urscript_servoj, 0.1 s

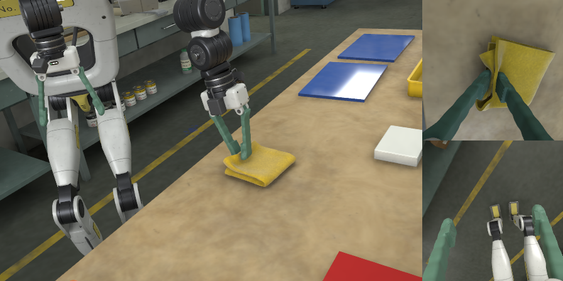R joints 139 -8 -96 100 -79 15 -162, 428 71 963, 0 0 -100, 0 -100 0, 124. L joints -32 135 38 103 -56 -1 98, 589 448 854, 15 14 -98, 70 69 21, 6. Torso joints 383. Camera 1435 287 1349, -88 10 -47, 18 98 -13
servoj([2.4319, -0.1399, -1.6754, 1.7420, -1.3735, 0.2704, -2.8206]) # right
rq_move(0) # right
servoj([-0.5578, 2.3640, 0.6702, 1.8063, -0.9769, -0.0235, 1.7186]) # left
rq_move(243) # left
set_torso([0.383])

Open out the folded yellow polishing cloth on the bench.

servoj([2.4325, -0.1411, -1.6751, 1.7419, -1.3739, 0.2706, -2.8195]) # right
servoj([-0.5148, 2.3075, 0.6479, 1.8701, -0.9920, -0.0460, 1.7107]) # left
rq_move(245) # left
